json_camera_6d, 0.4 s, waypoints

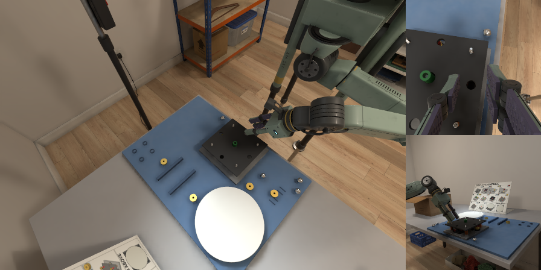R 176 -27 658, -48 9 87, 59 -70 40, 33. Base. Camera 666, -4 -52 -85
{"arm": {"position": [0.176, -0.027, 0.658], "rotation": [-0.647, -0.707, -0.283, 0.593, -0.701, 0.395], "gripper": 0.033}, "base": [0.000, 0.000, 0.000]}

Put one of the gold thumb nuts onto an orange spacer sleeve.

{"arm": {"position": [0.164, 0.047, 0.615], "rotation": [-0.960, -0.160, -0.229, 0.078, -0.941, 0.330], "gripper": 0.035}, "base": [0.000, 0.000, 0.000]}
